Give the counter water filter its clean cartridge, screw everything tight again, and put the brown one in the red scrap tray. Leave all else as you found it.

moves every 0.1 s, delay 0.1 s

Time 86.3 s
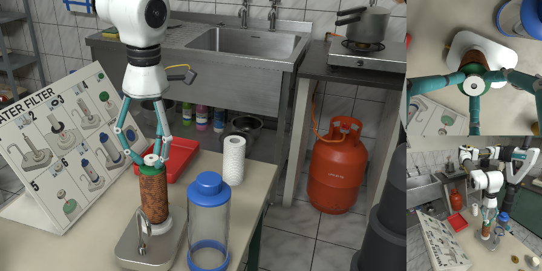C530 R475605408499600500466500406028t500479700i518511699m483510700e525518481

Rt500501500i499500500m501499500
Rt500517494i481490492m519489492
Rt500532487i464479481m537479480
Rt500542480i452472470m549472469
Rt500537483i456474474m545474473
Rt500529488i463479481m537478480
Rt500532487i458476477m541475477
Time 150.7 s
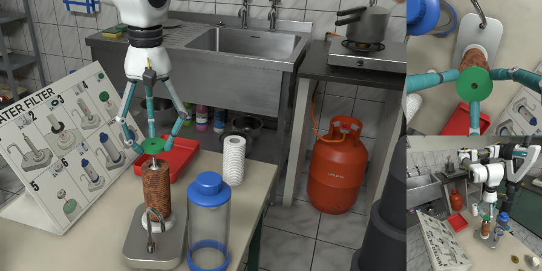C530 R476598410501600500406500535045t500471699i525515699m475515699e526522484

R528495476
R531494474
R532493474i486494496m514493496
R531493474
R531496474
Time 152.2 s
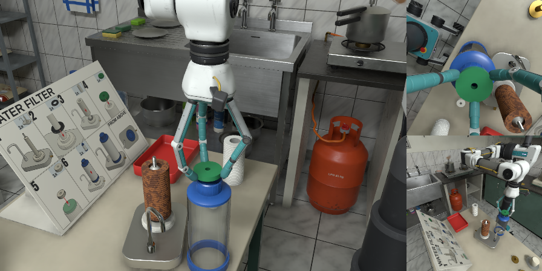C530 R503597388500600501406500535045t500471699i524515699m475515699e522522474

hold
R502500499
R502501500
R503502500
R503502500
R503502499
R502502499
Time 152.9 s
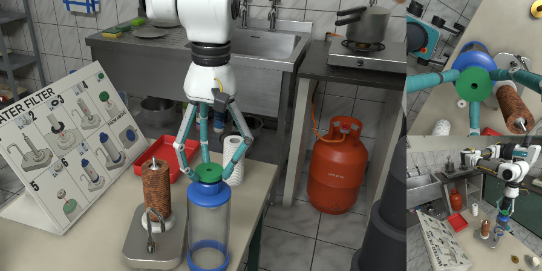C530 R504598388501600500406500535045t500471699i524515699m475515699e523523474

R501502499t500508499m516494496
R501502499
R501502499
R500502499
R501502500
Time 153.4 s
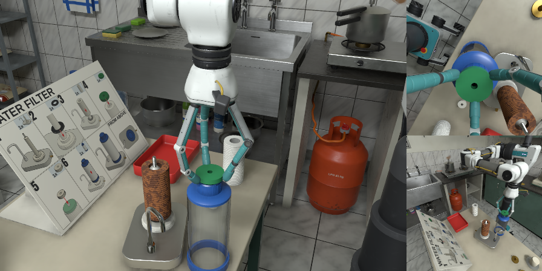C530 R504599388501600500406500535045t500471699i524515699m475515699e523523474

hold
R501502500
hold
R501502499
R501502499
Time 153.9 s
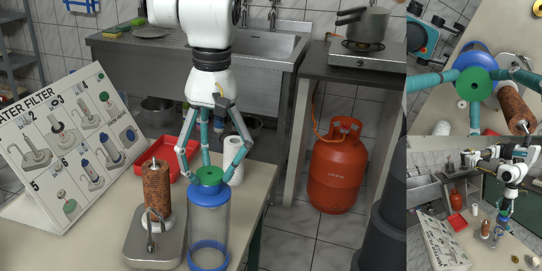C530 R504600388501600500406500535045t500471699i524515699m475515699e523524475

R501503499
R501499499
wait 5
R501500498
R500501498
hold
Rt500506498i489495497m511495497
Rt500502499i496498499m504498499
Rt500499500i501500500m499500500
R501500498t500499500i501501500m499501500
Rt500498500i502501500m499501500
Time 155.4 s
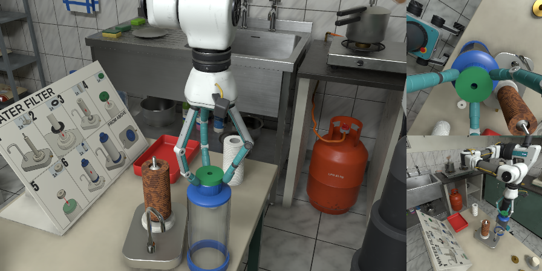C530 R504600388501600500406500535048t500469699i526516699m473516699e523524475

R501500498t500498500i502501500m498502500
Rt500494500i505503500m495503500
Rt500491500i508504500m493504500
Rm494503500
hold
hold
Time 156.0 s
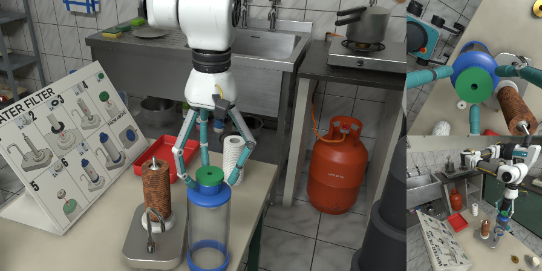C530 R504601388501600500406500535066t500460699i534520699m466520699e523524474

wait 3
R501493499t500496501i504502501m496502501
R502486499
R502479499t500497500m497501500
R501478499
R501483498
hold
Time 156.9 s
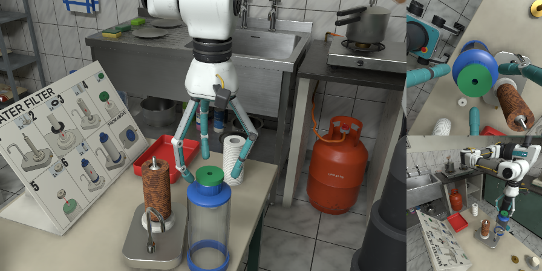C530 R504596388500600500406500535075t500456699i538522700m462522699e523522475

R501495498
hold
hold
hold
R490499508t500497500i502501499m497502500
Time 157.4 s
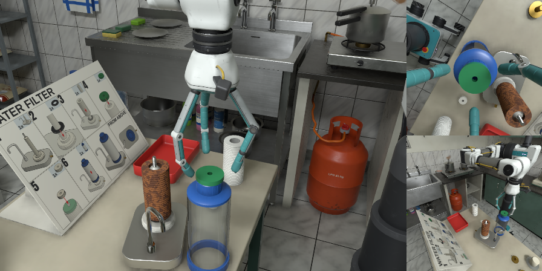C530 R504593388501600500406500535075t500456699i538522700m462522699e523520475

R480499516
R471500523t500498500i502501500
R468500524
R467499524
R467499523
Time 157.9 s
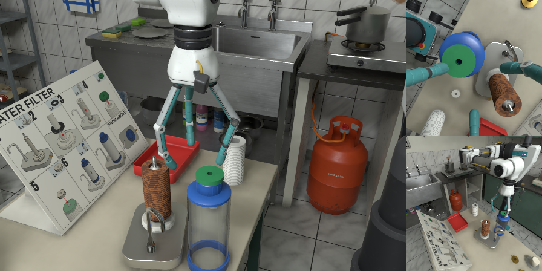C530 R497594394501600500406501535081t500453699i541523700m459524699e524520478

R469502523
R472506521
R475510519
R476511518
R477511518
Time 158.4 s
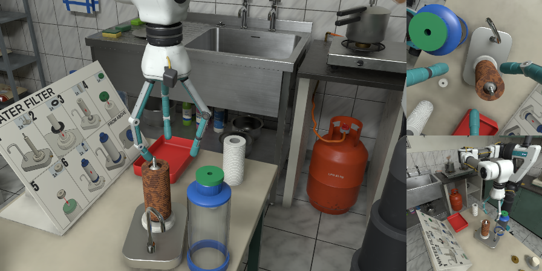C530 R484595404501600500406501535081t500453699i541523700m459524699e525521482

R478511518
R484514514
R489517510
R494520505
R496520503
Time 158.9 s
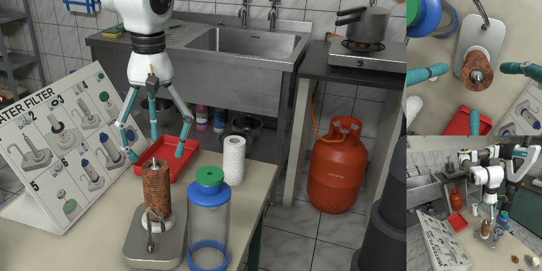C530 R477600410501600500406501535081t500453699i541523700m459524699e526524484

R498516501
hold
R500503499
hold
hold
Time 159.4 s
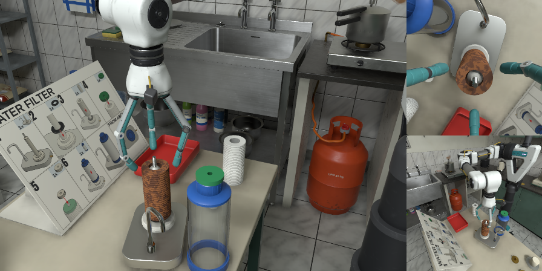C530 R476606411501600500406500535081t500453699i541523700m459524699e526527484

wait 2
R500505498t500503500i496498500m504498500
R500511497t500510499i488493498m512493499
R500518498t500504500i495497500m505497500
R501520498t500498500i503501500m497501500
R501520498i507504501
R502518498
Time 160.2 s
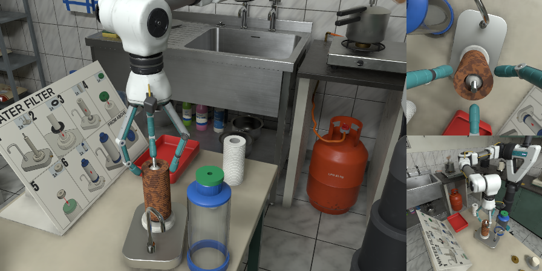C530 R476611411501600500406501535068t500458699i535520699m466520699e526529483

R501513498
hold
hold
Rt500503500i497499500m502499500
Rt500505500i496498500m504498500
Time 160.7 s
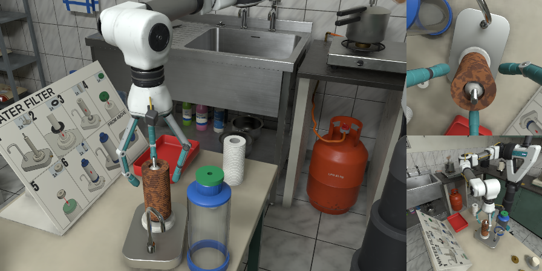C530 R476616410501600500406500535077t500455699i539522700m461522699e526532482

Ri496497500
Rt500505500i496497500m504498500
Rt500505500i496497500m504498500
Ri495498500m504498500
Rt500504500i495498500m504498500
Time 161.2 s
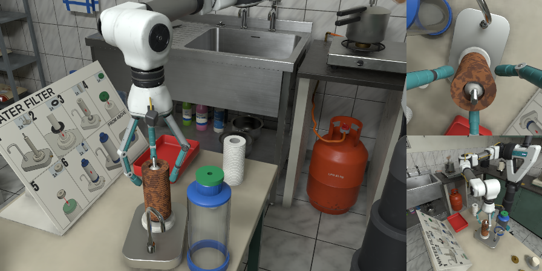C530 R476616410501600500406500535064t500462699i533519700m466520699e526532483

Rt500504500i495498500m504498500
Rt500504500i496497500m504498500
Rt500504500i496497500m504498500
Rt500499500i500499500m504498500
Rt500504499i494496498m505497499
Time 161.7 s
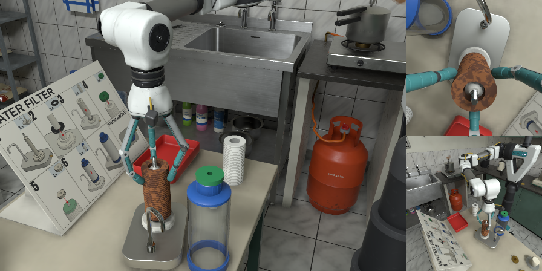C530 R476616410501600500406500535054t500467699i528517700m471517699e526532483

Rt500512497i484491495m514492496
Rt500521495i474486492m523487493
Rt500522494i473485491m526485492
Rt500521495i474484491
Rt500520495
Ri474483491
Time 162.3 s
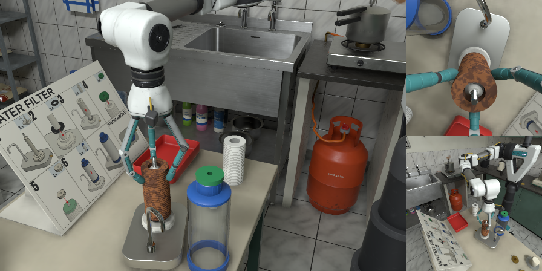C530 R476616410501600500406500535050t500469698i527517699m472516699e526532483

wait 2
R501497498
R502495498
R502492498
R502491498
R501490499
R501490498
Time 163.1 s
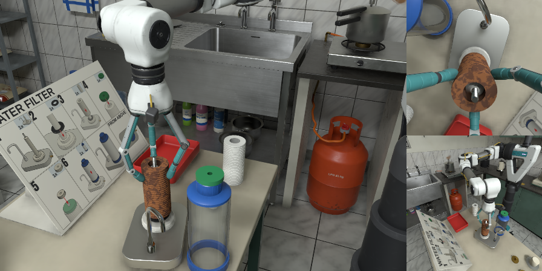C530 R476614410500600500406500535050t500469698i527516699m472516699e526531483

R501490499
R501490498
R501490499
R501490498
R501490498
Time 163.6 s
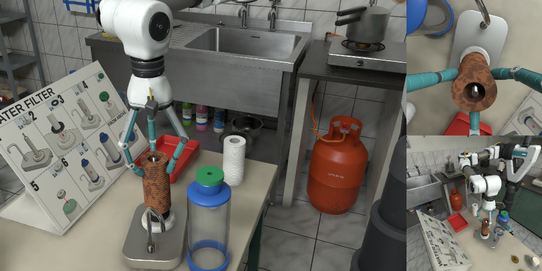C530 R476611410500600500406500535050t500469698i527516699m472516699e526529483

R500491498
R500491498
R501491499
R501490499
R502490499
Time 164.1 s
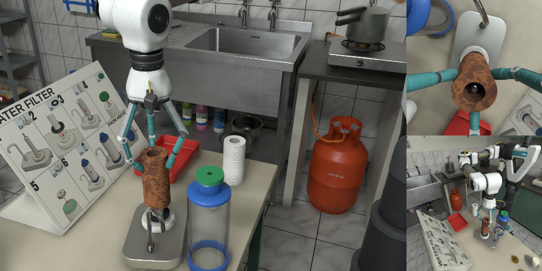C530 R476608410500600500406500535050t500469698i527516699m472516699e526528483

R501490499
R501490498
R501491498
hold
hold
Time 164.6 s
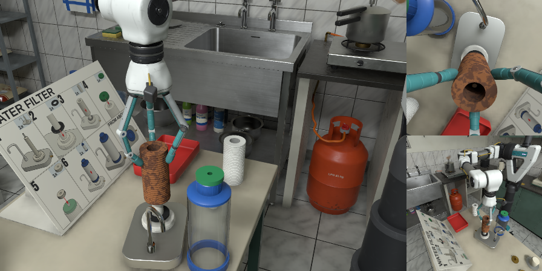C530 R476604410500600500406500535050t500469698i527516699m472516699e526526483

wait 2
R501493498
R501487498
R501482498
R501480499
R501478499i475482491m526484491
